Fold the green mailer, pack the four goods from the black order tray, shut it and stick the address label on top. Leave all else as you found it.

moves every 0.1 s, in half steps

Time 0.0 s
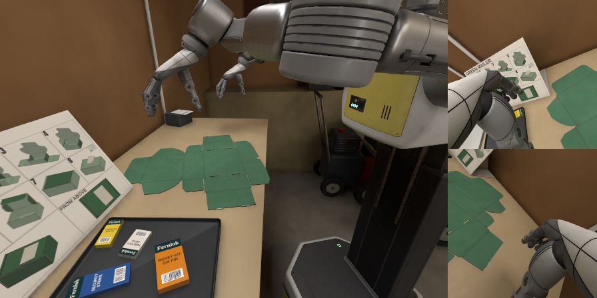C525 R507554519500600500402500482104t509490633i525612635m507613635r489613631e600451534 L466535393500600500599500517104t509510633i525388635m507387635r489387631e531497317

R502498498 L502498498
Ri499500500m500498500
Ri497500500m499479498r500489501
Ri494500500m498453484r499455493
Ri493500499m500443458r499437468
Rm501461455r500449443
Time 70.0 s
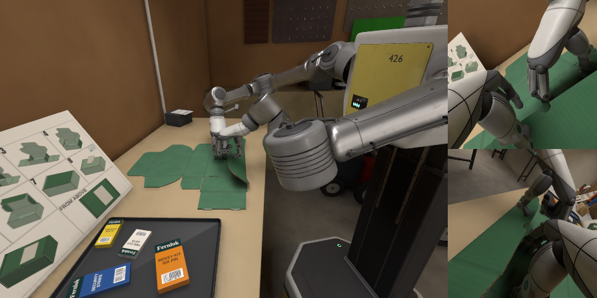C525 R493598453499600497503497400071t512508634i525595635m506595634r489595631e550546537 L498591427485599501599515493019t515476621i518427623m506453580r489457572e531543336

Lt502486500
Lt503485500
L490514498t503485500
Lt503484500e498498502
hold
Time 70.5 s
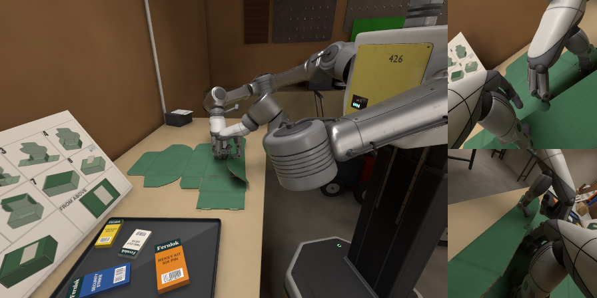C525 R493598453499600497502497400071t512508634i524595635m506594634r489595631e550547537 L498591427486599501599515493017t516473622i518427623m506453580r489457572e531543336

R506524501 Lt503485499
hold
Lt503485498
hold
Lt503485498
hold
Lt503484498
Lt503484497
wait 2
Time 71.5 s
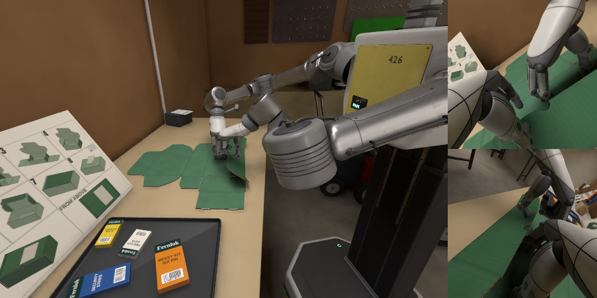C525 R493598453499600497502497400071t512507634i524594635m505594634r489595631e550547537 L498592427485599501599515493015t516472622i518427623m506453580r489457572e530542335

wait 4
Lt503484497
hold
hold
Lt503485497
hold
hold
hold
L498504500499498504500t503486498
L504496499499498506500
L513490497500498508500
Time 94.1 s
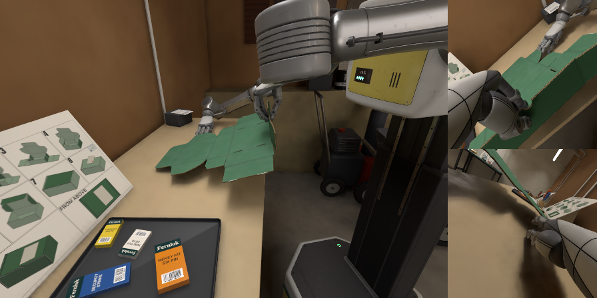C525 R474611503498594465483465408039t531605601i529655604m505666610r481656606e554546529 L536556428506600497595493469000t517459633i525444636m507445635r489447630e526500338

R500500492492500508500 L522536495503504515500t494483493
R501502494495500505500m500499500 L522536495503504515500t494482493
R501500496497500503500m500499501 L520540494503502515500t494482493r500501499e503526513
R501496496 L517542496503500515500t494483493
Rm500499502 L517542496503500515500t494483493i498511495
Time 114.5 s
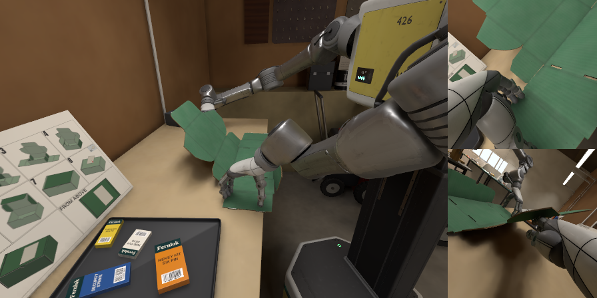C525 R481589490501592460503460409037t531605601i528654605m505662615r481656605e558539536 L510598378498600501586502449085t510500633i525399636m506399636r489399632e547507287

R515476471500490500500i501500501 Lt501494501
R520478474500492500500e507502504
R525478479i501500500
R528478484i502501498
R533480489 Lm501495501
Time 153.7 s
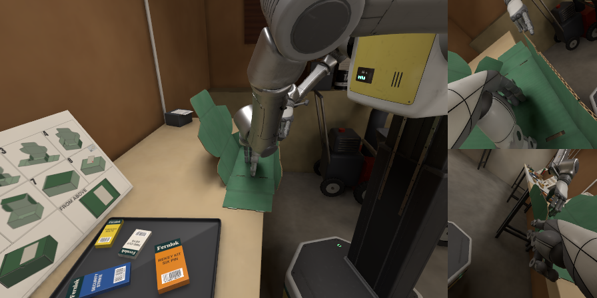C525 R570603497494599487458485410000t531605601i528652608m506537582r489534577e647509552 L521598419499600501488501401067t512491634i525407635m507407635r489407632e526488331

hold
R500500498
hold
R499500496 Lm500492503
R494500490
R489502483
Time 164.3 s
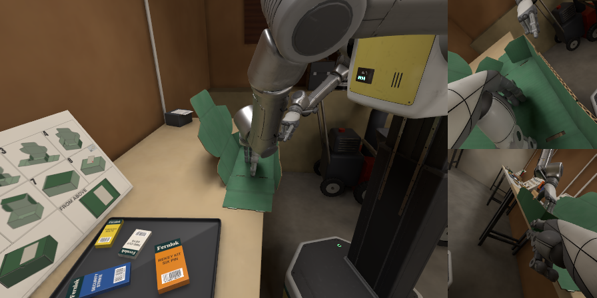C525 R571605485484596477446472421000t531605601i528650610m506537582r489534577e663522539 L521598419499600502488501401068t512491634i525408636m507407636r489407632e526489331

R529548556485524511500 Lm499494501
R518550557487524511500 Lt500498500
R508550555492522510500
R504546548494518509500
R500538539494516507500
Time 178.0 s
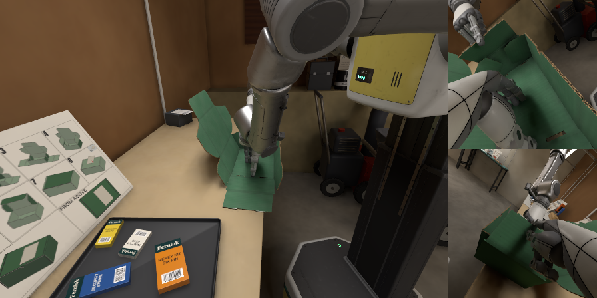C525 R530580471495597475481475405000t530604601i529653607m506537582r489534577e596511558 L521598419499600501488501401068t512491634i525407635m506407635r489407632e526488331

R500496490526500494500i500503496
R500496492526500495500i500505494 Lt501496500
R498496491526500495500i499505494
R498498491526498494500
R498498491526498494500i499494507
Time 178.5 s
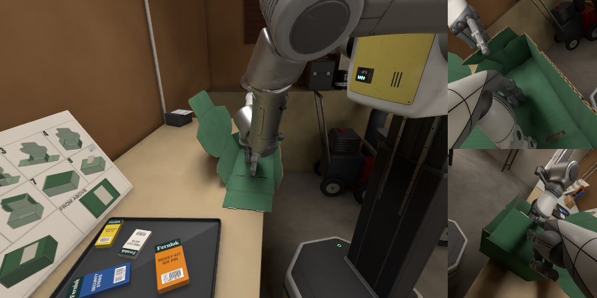C525 R530580470501600501480502402000t531606599i529659600m506537582r489534577e581499557 L521598419499600501488501401068t512491634i525407635m506407635r489407632e526488331

R500500492526500494500i500489513
R500502492526500494500i500488513
R501506494524500495500i501488512
R501510496522500495500i501488512 Lt501496500
R500512498519500496500i501487512
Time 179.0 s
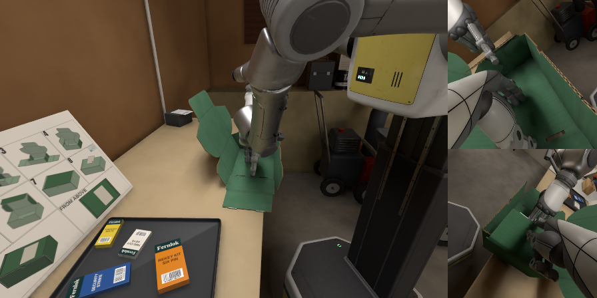C525 R530579468505598521480522404000t530605601i529653607m506537582r489534577e570503553 L521598419499600501488501401067t512490634i525407635m506407635r489407632e526488332

R502512500517500498500
hold
R503514507509500498500
Lt501497500m500500502
hold
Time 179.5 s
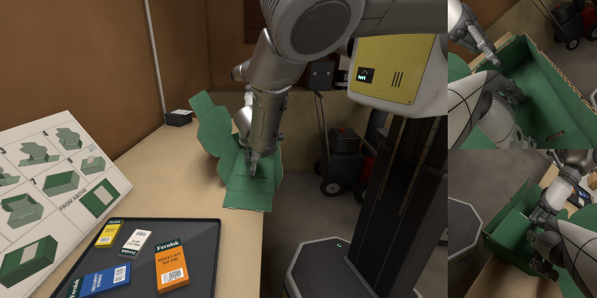C525 R530579468506597525480526405000t530604601i529652608m506537582r489534577e568504552 L521598419499600501488501401068t512491634i525407635m506407635r489407632e526488331

hold
R503512507502498500500 Lt501497499
R502510509493498503500
R504508511485500503500
R506504510478500505500 Lt500497500
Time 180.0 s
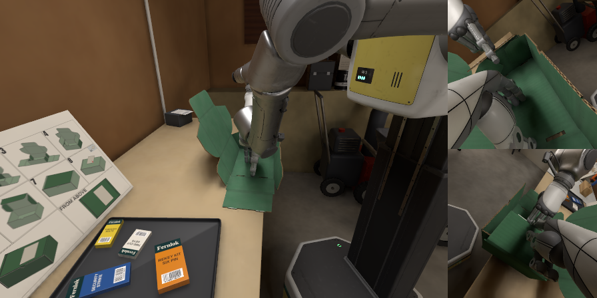C525 R530579468504599514480515403000t530604602i529646614m506537582r489534577e572502554 L521598419500600502488502401068t512491633i525407635m507407635r489407632e526489331

R506500512472500506500i499504496 Lt500497501
R506498512468500507500i498511489
R505498513467500509500i498512488
R505500515467500509500i500502498
R499500496507500497500i501497504e484502497 Lm500499501e496508509
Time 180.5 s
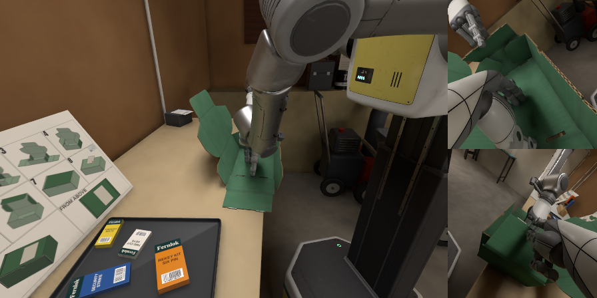C525 R531579470499599487481487403000t530604601i527655605m506537582r489534577e588499558 L521598419499600502488501401067t512491634i525407635m507408635r489407632e526489331

Ri501496505
R492496492 Lm500498501
hold
Ri500501499 Lt500498501
Ri500501499
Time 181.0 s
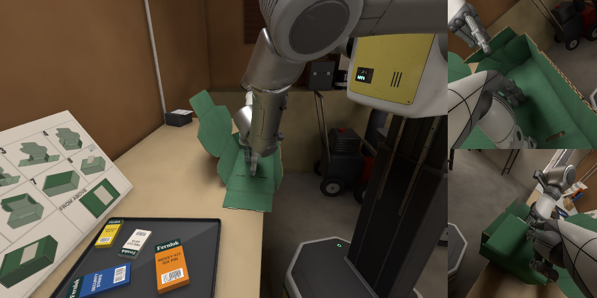C525 R531579469501600496480497402000t530605601i528651610m506537582r489534577e582498557 L521598419499600501488501401067t512490634i525407635m506407635r489407632e526488331

Rt497488512i500495505m500501506r500500502 Lm500499502
Rt490456531i498482516m500512528r500503518
Rt484419535i498474520m500537546r499523542
Rt483407520i498475516m500567542r499557550 Lt500498500
Rt488426503i498479510m501559522r500567532
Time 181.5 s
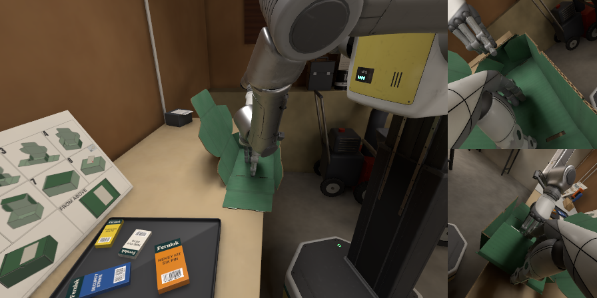C525 R530578469501600496480496402070t512516638i526626629m505578631r488574630e582497557 L521598419499600501488500401067t512490634i525407635m506407635r489407632e526488332

Rm501538505r500552510 Lt500499500
Ri499483507m501533502r500527499
Ri500496501m502519498r500511498
Ri500500501m501514498 Lt500499500
R502500498502500500500m501507499r500502500
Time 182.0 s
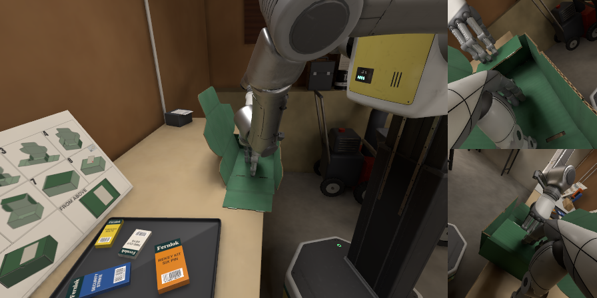C525 R531578469501600496480496402104t509490633i525612635m507622633r488613631e582498557 L521598419500600501488501401067t512491634i525407635m506408635r489407632e526488331

Ri500501500m500501500 Lm500498502
Ri500501500m500497501
Rt500502501m500492502r500499500
R501502496498500500500t501506501i500497501m499487502r500496500 Lt500499500
R502506492491500502500t501509500i500494500m499484501r500493500
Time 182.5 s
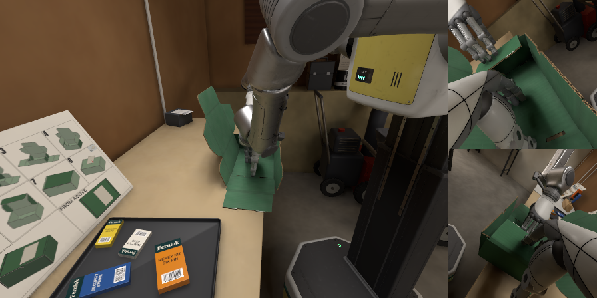C525 R531578468500600494480494402103t509493634i524609636m507617634r489610631e583498557 L521598419499600501488501401067t512490634i525407635m506407635r489407632e526488331

R502508490485500503500t501509500i500492500m500483501r500491500
R501512488481500504500i500491499m500486501r500490500
R501514486478500505500i501491500m500487501r500489500
R502514482476500507500i501491500m500487501r500489500
R502514480474500506500t498487498i500490500m501487501r500490500
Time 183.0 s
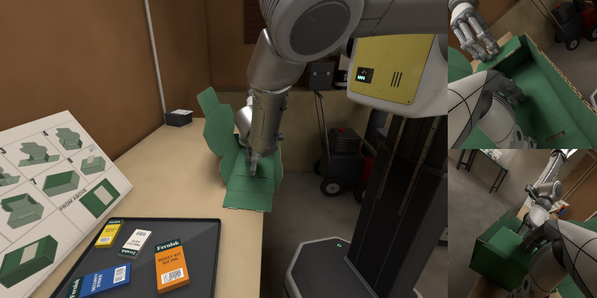C525 R530580464495596472481472406079t510501634i525594636m506598635r489593631e591511558 L521598419499600501488501401067t512491634i525407635m506408635r489407632e526489331

R502516480474500506500t498488499i500496500m501488500r500495500
R502516480476502505500i500496500m501495500r500496500 Lt500500499
R502514482478502505500i500497500m500495500
R503512486483500504500t500507502i500498500m500499500
R503508488489500504500t501522503i500492499m500496499 Lm501497502
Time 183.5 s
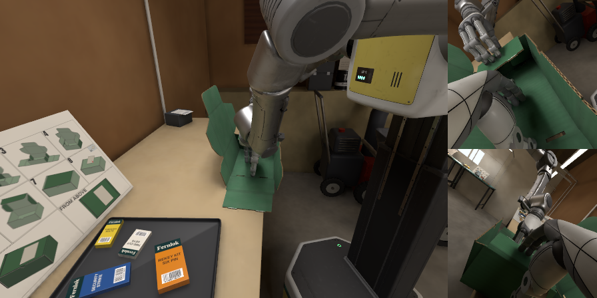C525 R530583459490588453482452414079t509494634i525588635m506590635r489588631e603531553 L521598419500600502488502401068t512491633i525407635m506408635r489407632e526489331

R502506490493500503500t500520503r500497500 Lt500499501
Rt499507500i500497500m500499500
Rt498494499i500501501m500502501r500498500
R502502500t498493499
Rt498496499
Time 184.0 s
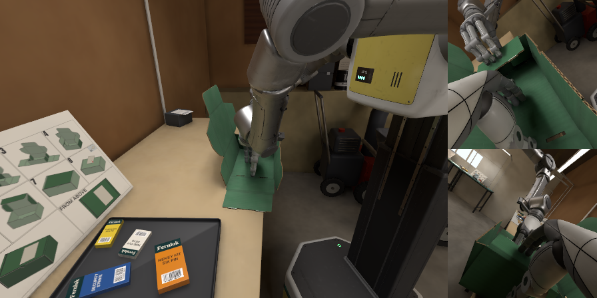C525 R530583458490587451482450415069t511502636i524587636m506590635r489585631e605534552 L521598419499600501489501401067t512491634i525407635m507408635r489407632e526489331

Rt499501500i500497500m500498500r500498500
Rt499501500 Lm500497502
Rt499501500
Rt499501500
Rt499501500 Lt500500501m500496502
Rt499500500
Rt499500500
Rt499500500 Lm500496501
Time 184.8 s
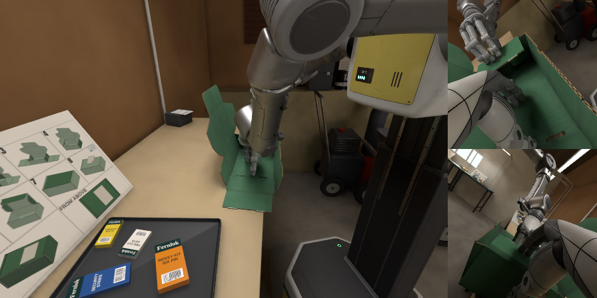C525 R530583458490587451482450415068t511503636i524586636m506589635r489584631e604534552 L521598419499600501488501401067t512490634i525407635m506407635r489407632e526488331

Rt499500500
Rt499500500
Rt499500500 Lt500501500
Rt499501500
Rt499501500
Rt499501500
Rt499500500 Lt500502499
Rt499500500 Lm500497502
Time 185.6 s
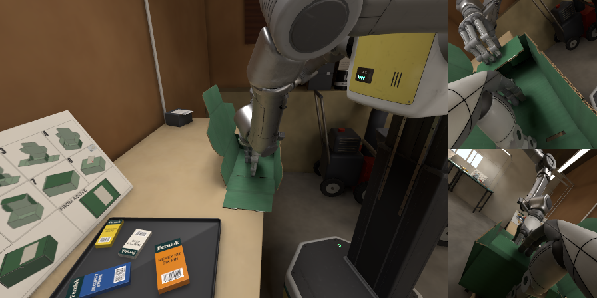C525 R530583458490587451482450415068t511504636i524586636m506589635r489584631e604534552 L521598419499600500488500401067t512490634i525407635m506407635r489407632e526488332

Rt499500500
Rt499500499 Li500500501
Rt499500499
Rt499500500
Rt499500500 Lt500501501
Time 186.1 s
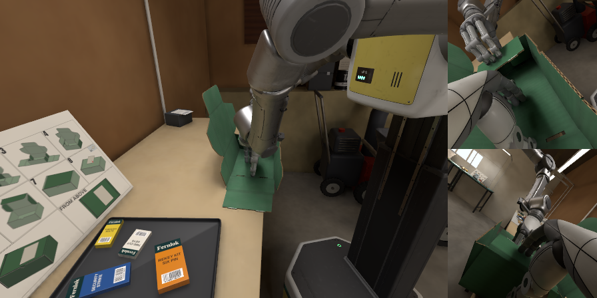C525 R530583458490587451482450415068t511503635i524586636m506589635r489584631e604534552 L521598419500600502488502401067t512491633i525407636m506407635r489407632e526489331

Rt499500500
Rt499500500 Lm500496502
Rt499500500
R500502498t499500500 Lt500502500
Rt499501500
Rt499501500
Rt499501500 Li500500499
Rt499500500
Rt499500500
Rt499500500
Rt499500500
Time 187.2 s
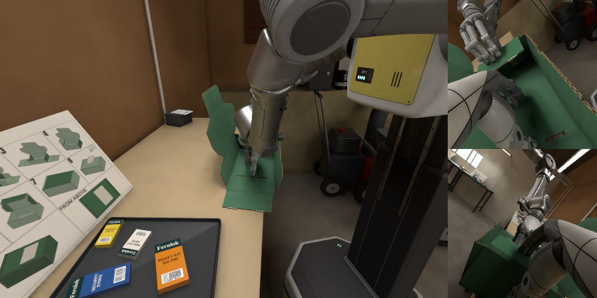C525 R530583458490586451482450415068t511503636i524586636m506588635r489584631e604534552 L521598419499600501488501401067t512491634i525408635m506408635r489407632e526489331

Rt499500500
Rt499500500 Lm500495501
Rt499501500
Rt499501500
Rt499501500
Rt499500500
Rt499500500
Rt499500499
Rt499500499 Lt500503500m500495502
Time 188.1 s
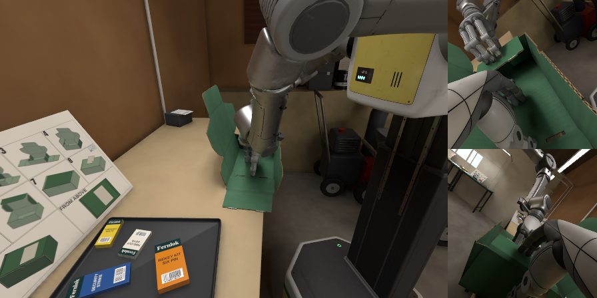C525 R530583458490586451482450415067t511504635i524586636m506588635r489584631e604534552 L521598419499600501488501401067t512490634i525408635m506407635r489407632e526488332

Rt499500500
Rt499500500
Rt499500500
Rt499500500
Rt499500500
Rt499500500
Rt499501500
Rt499501500
Rt499500500 Lm501495503
Rt499500500
Rt499500500
Rt499500500
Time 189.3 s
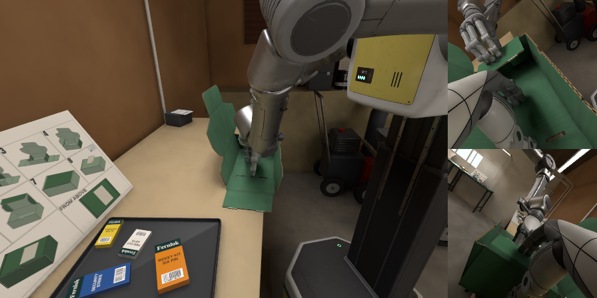C525 R530583458490586451482450415067t511503636i524586636m506588635r489584631e604534552 L521598419499600501488501401067t512491634i525408635m507408636r489407632e526489331

Rt499500500
Rt499500500
Rt499501500 Lm500494502
Rt499501500
Rt499501500
Rt499500500
Rt499500500
Rt499500500
Rt499500500
Rt499500500
Rt499500500
Rt499501499
Rt499501499 Lm500493501
Rt499500500
Rt499500500
Rt499500500
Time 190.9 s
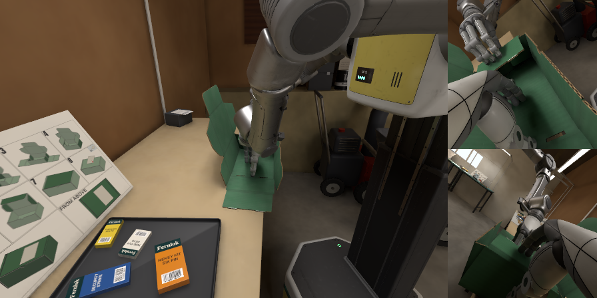C525 R530583458490586451482450415067t511503635i524586636m506588635r489584631e604534552 L521598419499600501488501401067t512491634i525408635m507407635r489407632e526488331

Rt499500500
Rt499500500
Rt499500500
Rt499500500 Lm500494502
Rt499500500
Rt499500500
Rt499500500
Rt499501500
Rt499501500
Rt499500500
Rt499500500
Rt499500500 Lm500494503
Rt499500500
Rt499500500
Rt499501500 Lt500502501
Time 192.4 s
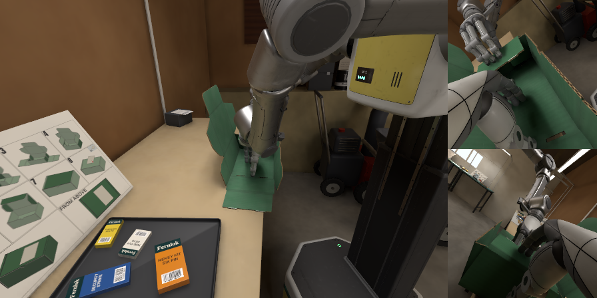C525 R530583458490586451482450415068t511503636i524586636m506588635r489584631e604534552 L521598419499600501488501401067t512491634i525408635m506407636r489407632e526489331

Rt499501500 Lm500493502
Rt499501500
Rt499500500
Rt499500500
Rt499500499 Lt500503500
Rt499500499
Rt499500500 Lt499504499
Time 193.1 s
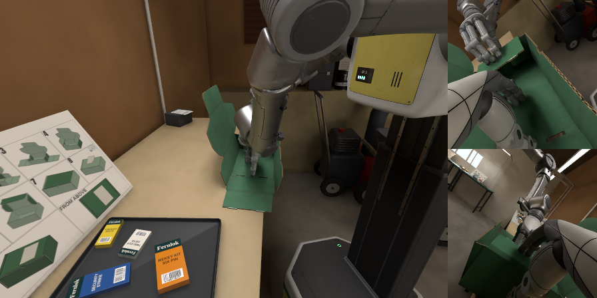C525 R530583458490586451482450415067t511504635i524586636m506588635r489584631e604534552 L521598419499600501488501401067t512490635i525408635m506407636r489407632e526488331

R500504498504500499500t499500500 Lm500493501
R500504498507500497500t499500500
R501506496509500498500t499500500
R499508496511500498500t499500500
R500500498500500500500t499500500
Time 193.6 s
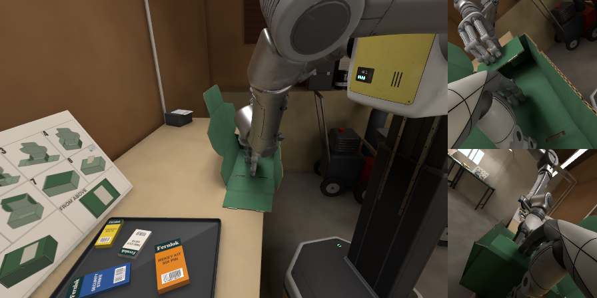C525 R530583458490588454482453414068t511503635i524586635m506589635r489584631e602531554 L521598419499600501488501401067t512491634i525408635m506407635r489407632e526489331

Rt499501500
Rt499501500m500498500
Rt499501500i500498500r500499500
Rt499501500
Rt499501500
Rt499501500
Rt499500500
Rt499500500 Lm500493502
Rt499500500
Rt499501500
Rt499501500
Rt499500499
Rt499500499
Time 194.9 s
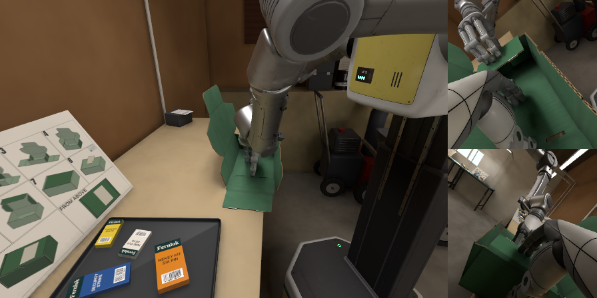C525 R530583458490588453482452414066t511504636i524585636m506588635r489583631e603532553 L521598419499600501488501401067t512491634i525408635m506407635r489407632e526489331

Rt499500500
Rt499500500 Lm500493503
Rt499500500
Rt499500500
Rt499500500
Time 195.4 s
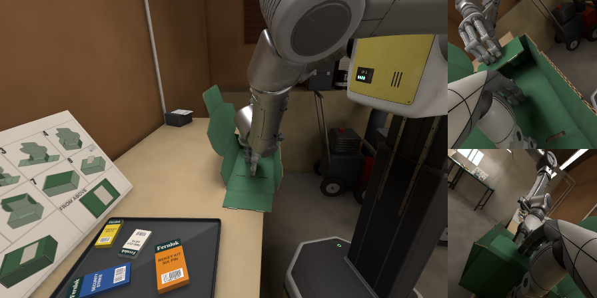C525 R530583458490588453482452414066t511504635i524585636m506588635r489583631e603532553 L521598419499600502488502401067t512491634i525408635m506407636r489407632e526489331

Rt499500500
Rt499500500
Rt499501500 Lt499503501
Rt499501500
Rt499500500 Lm500492502
Rt499500500
Rt499500500 Lm501492501
Rt499500500 Lt499504499
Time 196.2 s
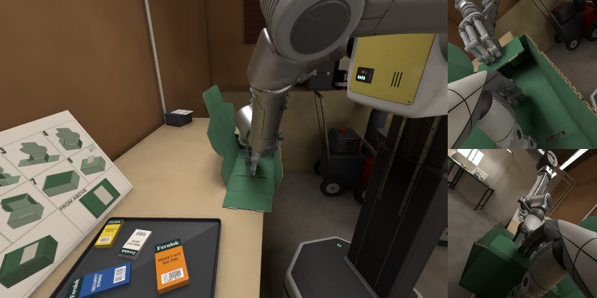C525 R530583458490588453482452414066t511504635i524585636m506588635r489583631e603532553 L521598419499600501488501401067t512490635i525408635m507407636r489407632e526488331

Rt499500500
Rt499501500
Rt499501500
Rt499501500 Lm500492502
Rt499500500
Rt499500500
Rt499500500 Lt499505500
Rt499500500
Rt499500500
Rt499500500
Rt499500500
Rt499501500
Rt499501499
Rt499501499
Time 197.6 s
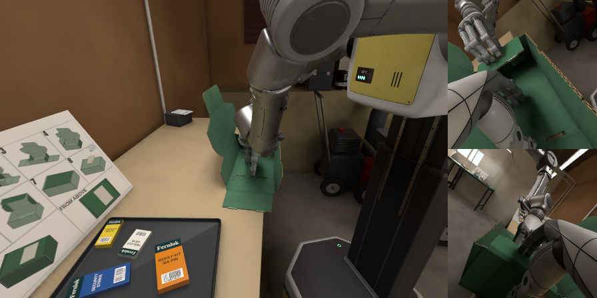C525 R530583458490588453482452414065t511505636i524585636m506588635r489583631e603532553 L521598419499600501488501401067t512491634i525408635m507407635r489407632e526489331

Rt499500500
Rt499499500
Rt499500500
Rt499500500
Rt499500500
Rt499500500
Rt499500500
Rt499500500 L501512496
Rt499500500 L501498494498502498500m500493502
Rt499501500 L501478494498506498500
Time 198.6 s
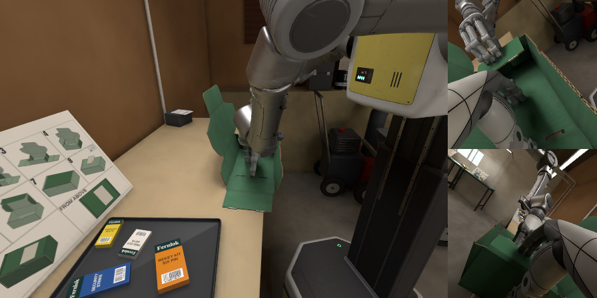C525 R530583458490588453482452414066t511504635i524585636m507588635r489583631e603532553 L521597418500600501487501401074t511494634i525408635m507402637r489407632e526488331

Rt499501500 L502458498498508500500t500499500
Rt499501500 L504442501498508500500t501497500m500504499
Rt499500500 L514436503t501496500m500506498
Rt499500500 L520436502m500506499
Rt499500500 L528440504m500503499
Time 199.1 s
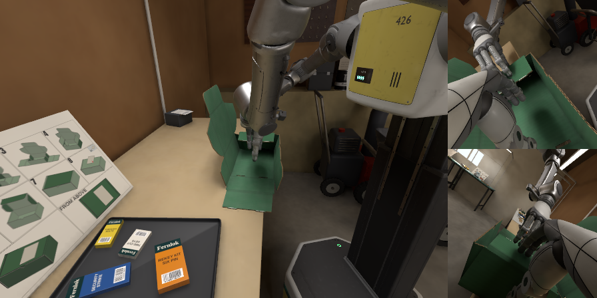C525 R530583458490588453482452414066t511504636i524585636m506588635r489583631e603532553 L524582419501600500483500401068t512491634i525408635m507407636r489407632e527472333

Rt499500500 L538450506
Rt499500500 L552470506
Rt499500500 L565486502
Rt499500500 L571490502
Rt499501500 L571492502
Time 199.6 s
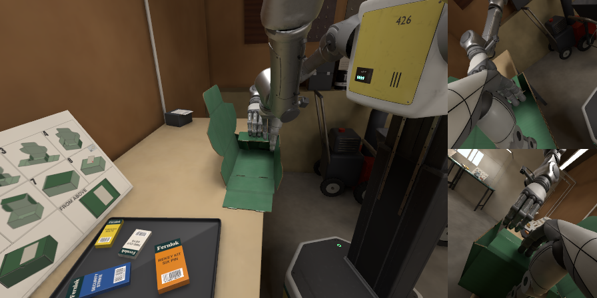C525 R530583458490588453482452414066t511504636i524585636m506588635r489583631e603532553 L540575421501600500483500401067t512491634i525408635m507408635r489407632e529467332

Rt499501500 L569500501
Rt499501500 L567508501
Rt499500500 L567514501
Rt499500499 L557520501
Rt499500499 L537532500
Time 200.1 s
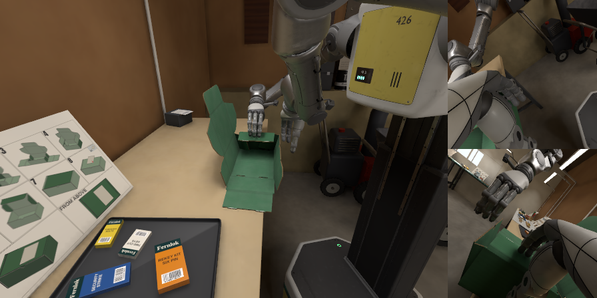C525 R530583458490588453482452414066t511504635i524585636m506588635r489583631e603532553 L556579422501600500483500401067t512491634i525408635m507407635r489407632e527476331

Rt499500500 L520540500
Rt499500500 L508534500
Rt499500500 L504522499
Rt499500500
Rt499500500 L502502498
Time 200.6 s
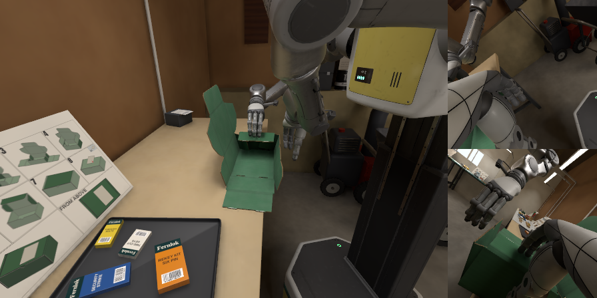C525 R530583458490588453482452414066t511504635i524585636m506588635r489583631e603532553 L558586422501600500483500401067t512491634i525408635m507408635r489407632e526485331

Rt499500500
Rt499500500
Rt499500500
Rt499501500 L500498500
Rt499501500 L496500501
Rt499501500 L492500500
Rt499500500 L490502500
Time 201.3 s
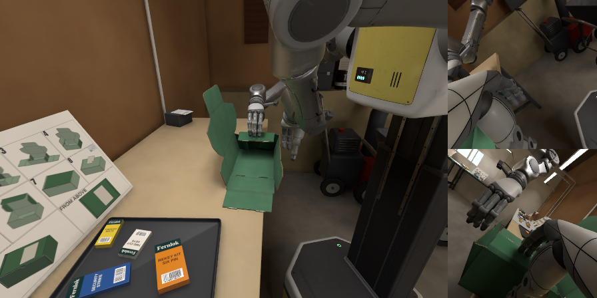C525 R530583458490588453482452414066t511504635i524585636m506588635r489583631e603532553 L556586422501600500483500401067t512491634i525408635m507408635r489407632e526484331

Rt499500500 L487502501
Rt499500500 L487502501
Rt499500500 L487500501
Rt499500500 L485500501
Rt499500500 L485500503
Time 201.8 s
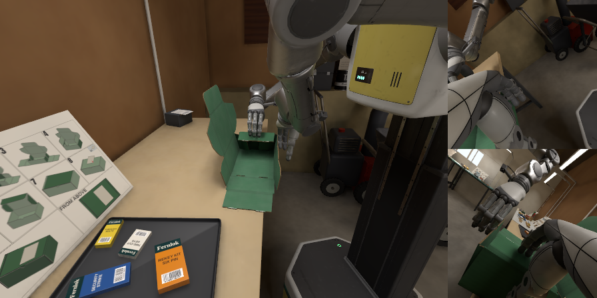C525 R530583458490588453482452414066t511504636i524585636m506587635r489583631e603532553 L552586423501600500483500402067t512491634i525408635m507408635r490407632e526483332

Rt499501500 L487502501500500500500r498500500
Rt499501499 L490502500
Rt499501499i500498499 L492502500
R502502498t499500499
Rt499500500
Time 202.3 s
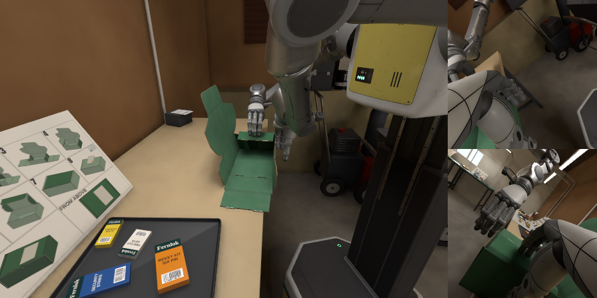C525 R530583458490588453482452414065t511505635i524584635m506587635r489583631e603532553 L550586423501600500482501402067t512491634i525408635m507408635r489407631e526483332

Rt499500500 Lr498500499
Rt499500500
Rt499500500
Rt499500500 Lr499499500
Rt499500500 Lr499499501
Rt499500500
Rt499500500
Rt499500500
Rt499500500
Rt499501500
Rt499501500
Rt499500500
Rt499500500
Rt499500500
Rt499500500
Rt499500500 Lr500499500
Rt499500500 Lr500499500
Rt499501499 Lr500499500
Rt499501499 Lr499500500
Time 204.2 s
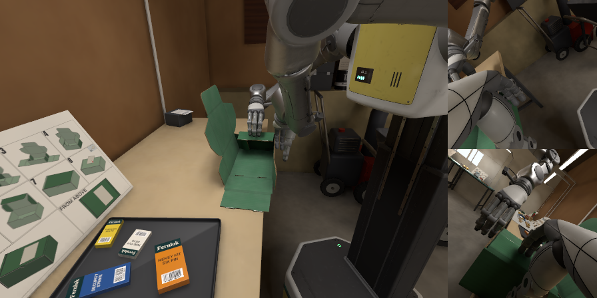C525 R530583458490588453482452414065t511504635i524584635m506587635r489583631e603532553 L550587423501600500482500402067t512491634i525408635m507408635r489406631e526483332

Rt499500500
Rt499500500
Rt499500500
Rt499500500
Rt499500500 Lr500501500
Rt499500500 L508488492502500500500
Rt499500500 L517474481506500499500
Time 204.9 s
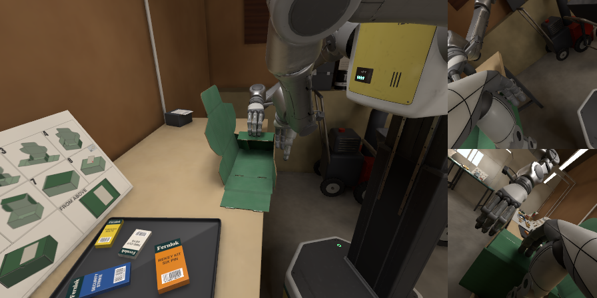C525 R530583458490588453482452414065t511504635i524585635m506587635r489583631e603532553 L551585423501600501482501402067t512491634i525408635m507407635r488407631e526483331

Rt499500500 L516458475511500498500
Rt499500500 L502444472513498497500
Rt499501500 L487432475513500497500
Rt499501500 L472422477515500497500
Rt499500500i500499501 L466416478517500496500r500499500
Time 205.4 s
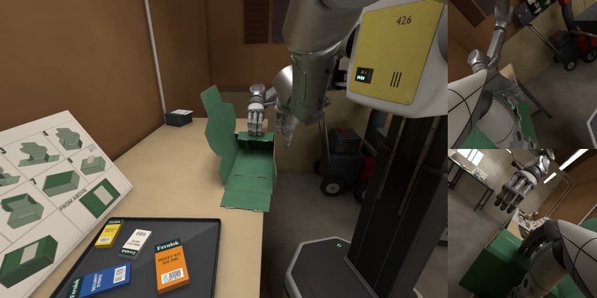C525 R530583458490588453482452414065t511505635i524584635m506587635r489583631e603532553 L548567417503599514483515403067t512491634i525408635m507407635r488407631e532475314

Rt499500500 L464416478517500496500
Rt499500500 L454422484515500495500
Rt499500500m500499500 L444428492515500497500
Rt499500500 L433434499513500497500
Rt499500500 L424440501511500496500e508474500
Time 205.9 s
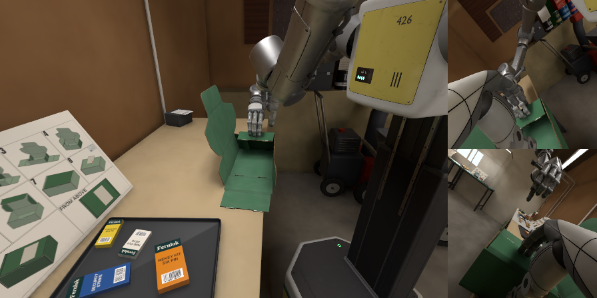C525 R530583458490588453482452414065t511504635i524584635m506587635r489583631e603532553 L533547415506596528484528406067t512491634i525408635m507407635r488406631e539463304

Rt499501500 L421444503511500498500
Rt499501500 L423448503511500498500
Rt499501500 L425448504511500498500
Rt499500500 L425446504511500498500
Rt499500500 L423452503511498498500
